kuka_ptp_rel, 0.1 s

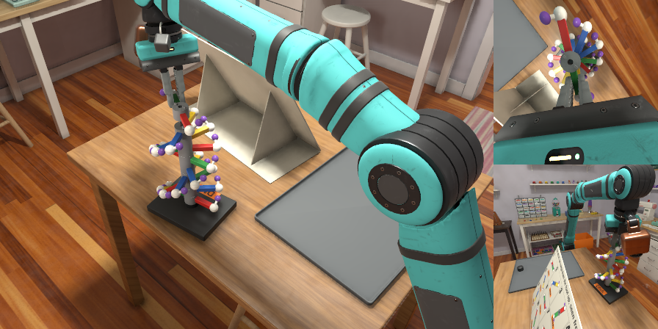R joints -13 25 60 6 108 25, 822 197 1036, -23 4 -97, 18 98 0, 11. Camera 107 462 1524, 64 -39 -66, -52 -86 0

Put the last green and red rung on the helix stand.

PTP_REL {A1 0.00, A2 -0.03, A3 0.18, A4 0.00, A5 -0.15, A6 -0.02}
GRIP(0.0)
